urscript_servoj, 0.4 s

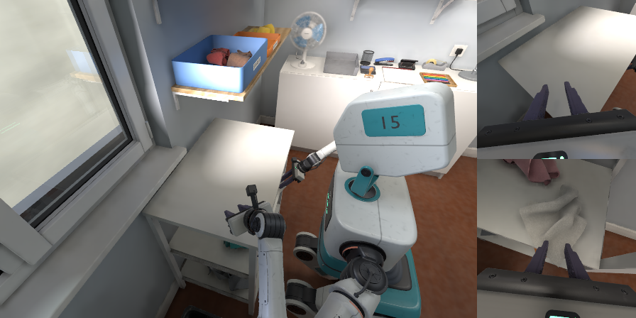R joints 93 102 -138 124 -153 22 47, 363 -404 494, 59 13 -79, 22 -98 0, 40. L joints 94 64 -59 130 -89 72 29, 446 132 880, 56 -49 -67, -66 -75 0, 40. Torso joints 76. Base. Camera 254 578 1545, 27 -70 -66, -94 -34 -2
servoj([1.6194, 1.7827, -2.4091, 2.1576, -2.6663, 0.3758, 0.8120]) # right
rq_move(175) # right
servoj([1.6390, 1.1105, -1.0351, 2.2666, -1.5469, 1.2567, 0.5092]) # left
rq_move(176) # left
set_torso([0.076])
set_base([0.000, 0.000, 0.0000])

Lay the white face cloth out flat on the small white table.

servoj([1.5440, 1.7199, -2.3010, 2.1358, -2.4724, 0.4452, 0.6988]) # right
set_base([0.000, 0.000, 0.0004])
